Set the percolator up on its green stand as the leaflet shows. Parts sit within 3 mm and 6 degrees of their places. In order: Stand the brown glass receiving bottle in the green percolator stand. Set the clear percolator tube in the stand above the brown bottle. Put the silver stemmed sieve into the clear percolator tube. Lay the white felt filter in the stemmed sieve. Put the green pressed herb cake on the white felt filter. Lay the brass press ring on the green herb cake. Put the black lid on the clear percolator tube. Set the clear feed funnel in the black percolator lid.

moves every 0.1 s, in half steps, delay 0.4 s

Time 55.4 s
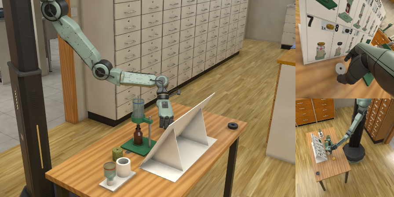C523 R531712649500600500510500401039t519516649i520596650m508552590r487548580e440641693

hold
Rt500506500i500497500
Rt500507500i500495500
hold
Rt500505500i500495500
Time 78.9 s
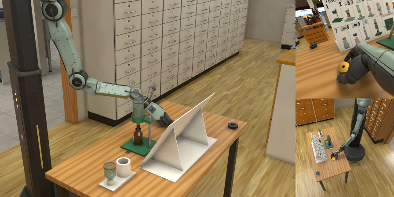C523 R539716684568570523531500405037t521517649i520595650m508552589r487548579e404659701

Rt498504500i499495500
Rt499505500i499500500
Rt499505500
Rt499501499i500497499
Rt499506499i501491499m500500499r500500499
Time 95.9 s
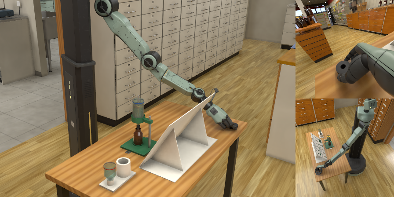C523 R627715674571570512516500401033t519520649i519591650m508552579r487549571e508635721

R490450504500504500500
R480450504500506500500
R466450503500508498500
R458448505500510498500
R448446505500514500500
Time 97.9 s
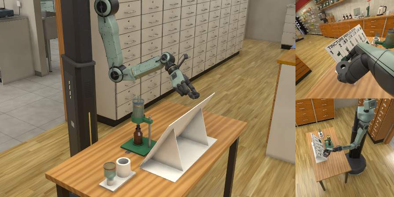C523 R564664666569569479470500405033t519520649i519591650m508554576r487552568e458661738

R413464451498518500500
R413466449498518500500
R413470447498518500500
R413472445498516500500
R413474443500516502500t500511498r500500499
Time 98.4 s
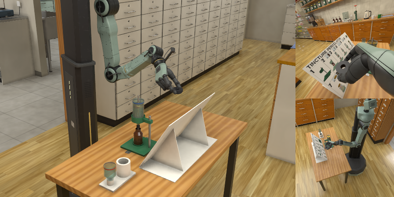C523 R539653654565570469456501410033t519520649i519591650m508554576r487552568e451662739

R413476443500518502500
R413480443498518500500
R413486443498516500500
R419492445500514502500
R433496453500514502500
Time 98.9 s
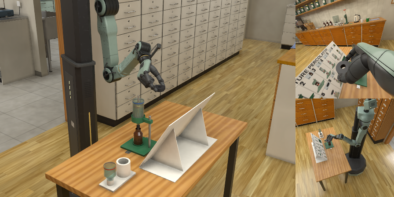C523 R515645639560570460444501417033t519520649i519591650m508554576r487552567e449662738

R451506465498512500500
R472518482498508500500
R490526494
R498526500
R500524500
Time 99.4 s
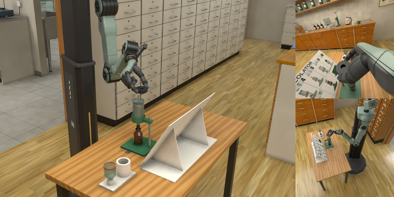C523 R494642624554569453434501425033t519520648i519591650m508554576r487552567e449661733

R500516500
R500510500
hold
hold
R498506500498500502500
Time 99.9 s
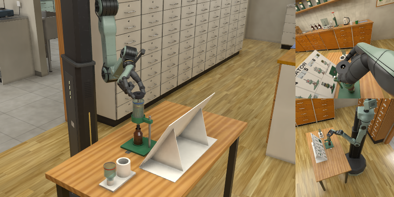C523 R491649623553569451432501427033t519520648i519591650m508554576r487552567e446662737

R498512498
R500514500
R500514500
R500514500
R500512500
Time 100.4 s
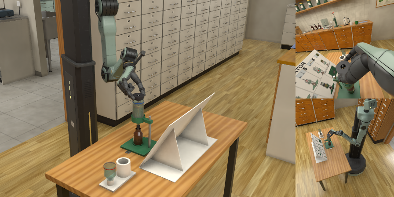C523 R491650623553569451432499427033t519520648i519591650m508554576r487552567e446662738

hold
hold
hold
Rt500505500i501494500
R500500500t499500500i500500501
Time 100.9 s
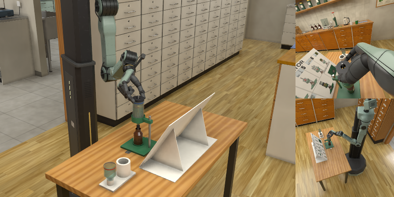C523 R491654622553569450432499427033t519520648i519591650m508554576r487552567e445662740

Rt500499500i500501500
hold
Rt500499500i500501499
Rt500499500
Rt500495500i500505500m500500501r500500501
Rt500492500i500508500m500499506r500498506
Rt500492500i500508500m500500507
Rt500496500m500500507r500499506
Rm500500507r500499506
R498498502m500499506r500499506
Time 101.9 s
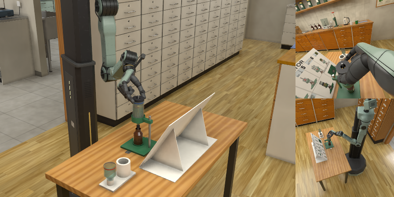C523 R491654622553569450432499427040t519515648i519596650m508554576r487552568e445662740

R492494508r500499504
R484488516m500500502
R474480518500502500500
R464472511r500500501
R452466487498504500500
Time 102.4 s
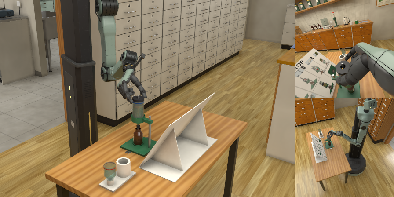C523 R491654623553569450432499427048t519510648i519602650m508552588r487549578e445662740

R445464459498508500500
R445480435500510498500
R451500419500510498500
R461518413498512500500
R471532414498514500500
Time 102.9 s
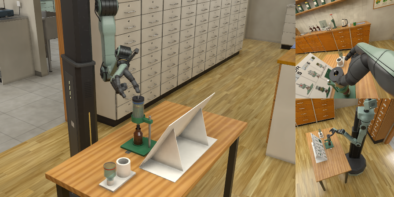C523 R481646623551568448430499429048t519510648i519602650m508553589r487549580e444662741

R481544416498514500500
R485552416498512500500
R487556418498512500500
R489558420498512500500
R491560422498512500500
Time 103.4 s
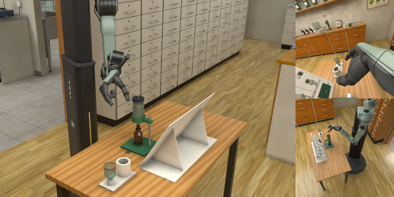C523 R469650600547568443423500436048t519510648i519602650m508553589r487549580e447660726

R491560422498512498500
R489560420498512498500
R489558420498512500500
R489554422498512500500
R489550426500510500500
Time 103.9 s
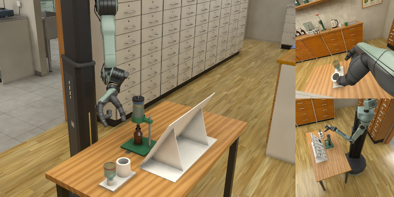C523 R466664579542567439418500443048t519510648i519602650m508553589r487549580e449657713

R489542438500508500500
R491532450498506500500
R493520466498506502500
R496512478500504502500
R500508488
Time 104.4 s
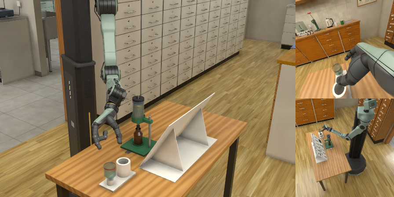C523 R462680555536566434412501453048t519510648i519602650m508553589r487549580e452649696

R500506492
hold
R500500498
hold
hold
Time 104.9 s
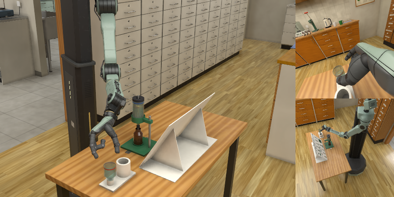C523 R460685547533566433410500456048t519510648i519602650m508553589r487549580e453644686

R504508496t500502500i500499500
R508516486i501500500
R512526476t501505500i501496500m500500499r500500499
R512532470t500502500i500499500m500500501r500499500
R512534474m500500501
R510530482t500505500i500496500m500500499r500500499
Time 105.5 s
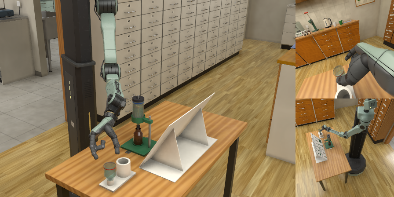C523 R461686546533566433410500456048t519510648i519602650m508553589r487549580e453643685

R506522492t500500501i500498500m499500500r500501500
R502512498t500499500
R500504498t500498500m500500501r500500501
R500502500
hold
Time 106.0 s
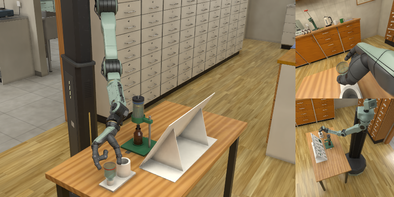C523 R464694539533566433410500455043t519514648i520600650m508553590r487548580e456634675

hold
Rt500502500i500498500
Rt500505500i500495500
Rt500505500
Rt500505500i500495500
Rt500504500i500495500
Rt500504500i500495500
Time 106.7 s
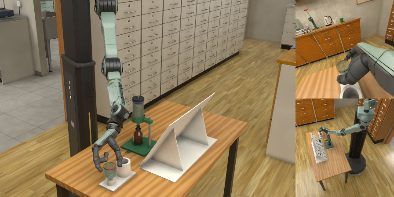C523 R464696539533566433410500456042t519514649i520598650m508553590r487548580e456632673

Rt500504500i499495500
Rt500504500i499500500
Rt500502499i500496499m500500499r500500499
Rt501505499i501492499m500500497r500500497
Rt501508499i502488498m500499496r500500496
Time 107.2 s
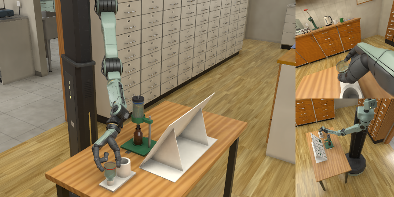C523 R464696539533566433410500456031t519521649i520590650m508553590r487548580e456632673

Rt501509499i502490499m500500496r500500496
Rt501511499i501490499m500500496r500500496
Rm500500496r500500497
Ri501490498m500500496r500500497
R500498500m500500496r500501497
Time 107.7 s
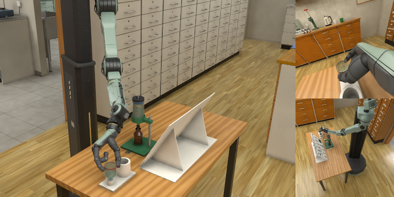C523 R464696539533566433410500456029t519522648i520588650m508552587r487549577e456632673

R500486500
R500470500m500500496r500501497
R500450504
R502436508m500501498r500501498
R506434520
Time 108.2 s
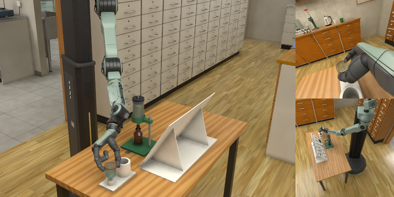C523 R464696539533566433410500456029t519522649i520588650m508552580r487549572e456632673

R511440534500498500500m500501499r500502499
R513448542500496500500
R515448548498496500500
R517446558498496500500
R521444566500494500500
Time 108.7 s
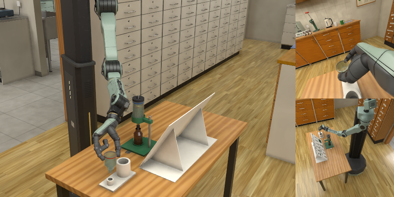C523 R465682541533566433410500456029t519522649i520588650m508553577r487550568e455638680

R525440574500494500500
R527438578500496500500
R527438580500496500500
R529438580500496500500
R529438580500496500500
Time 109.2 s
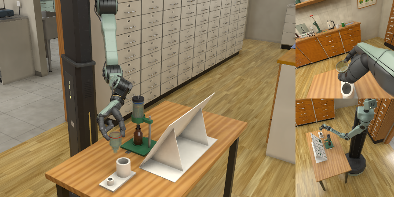C523 R470667556536566434412500452029t519522649i520588650m508554576r487552568e455648694

R529438582
R529440584
R529442584500498500500
R529444584
R529448586502498500500
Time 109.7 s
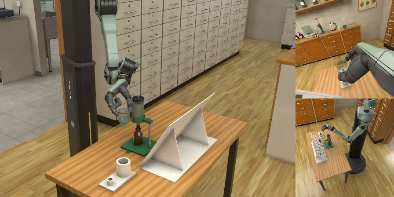C523 R477649579538566435414499449029t519522649i520588650m508554576r487552568e455654707

R531452587
R531458585
R527470574
R521480558
R513492536
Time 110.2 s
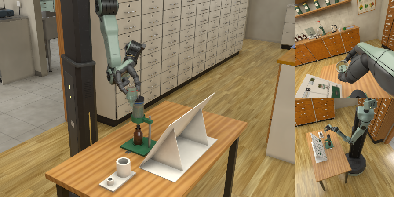C523 R484635601539566435415499448029t519522649i520588650m508554576r487552568e458657716

R506502520
R502508508
R502508502
R500504500500498500500
hold
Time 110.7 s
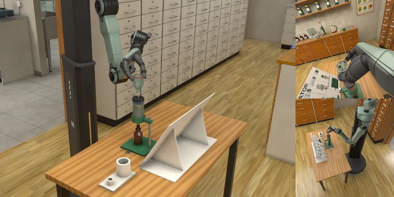C523 R491626622539566436415499447029t519522649i520588650m508554576r487552568e460658721

hold
R498504498500500496500
R498508498502500496500
R496512498502500496500
R496514498t499511498
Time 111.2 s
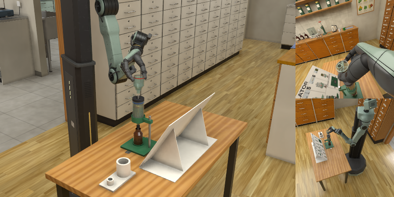C523 R491627623540566436415499447029t519522649i520588650m508554576r487552568e459659723

R498516500502500498500
R500516500
R500516500
R500518502t502510499
R500518502
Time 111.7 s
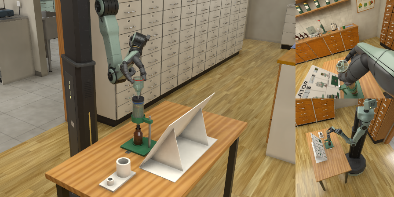C523 R491630623542565437415502447029t519522649i520588650m508554576r487552568e457659724

R498520500
R498518500
R500516500
hold
hold
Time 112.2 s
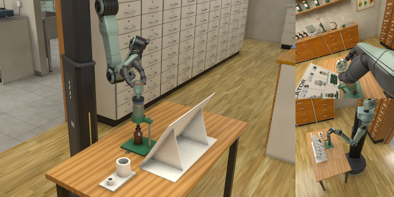C523 R491634623542566438415503447029t518522649i520588650m508554576r487552568e455660727

hold
Rt500508499i501493499
Rt500503500i500498500
Rt500499500i500501500
R500500500
Rt500499500i500501500
Rt500499500
Rt500497500i500503500
Rt500494500i500507500m500499504r500498503
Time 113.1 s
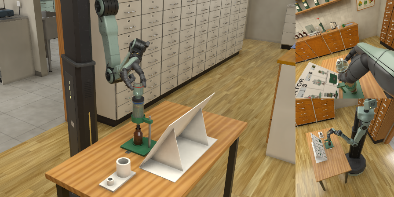C523 R491638623542566438415503447031t519521649i520589650m508554576r487552568e454660729

Rt500493500i500509500m500498508r500499506
Rm500498509r500499506
Rm500500508r500499507
R500498502m500501506r500498505
R494494510r500498504
R486488522500502500500r500499502
R479484540500506500500
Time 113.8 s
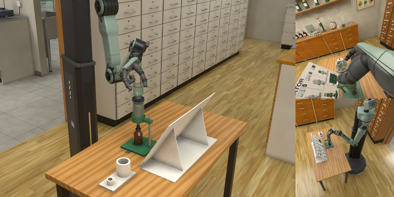C523 R491638623542566438415503447042t519513649i520598650m508552583r487551573e454660729

R477482558500512500500r500500501
R481492578500520500500
R491506588500526500500
R501514576500524500500
R505514558502518500500
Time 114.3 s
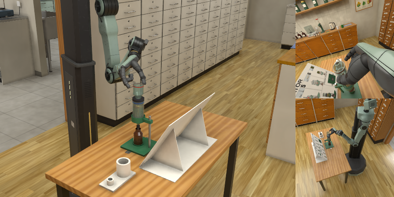C523 R488636628541566437414503448044t519512649i520599650m508553589r487548579e452661731

R503512538502512502500
R502510524502508502500
R502506516502504500500
R502504510
R500502504500502500500
